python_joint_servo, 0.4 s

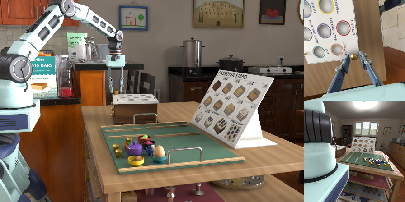R joints -46 41 -5 74 4 66 127, 467 401 151, 0 0 -100, -100 -5 0, 36. Torso joints 376. Base. Camera 277 -1269 376, 22 96 -17, 97 -23 1
arm.servo_j([-0.798, 0.708, -0.092, 1.285, 0.067, 1.151, 2.225])
arm.gripper.move(0.036)
torso.move(0.376)
base.move(0.000, 0.000, 0.000)

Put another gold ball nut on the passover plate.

arm.servo_j([-0.799, 0.684, -0.095, 1.244, 0.065, 1.217, 2.227])
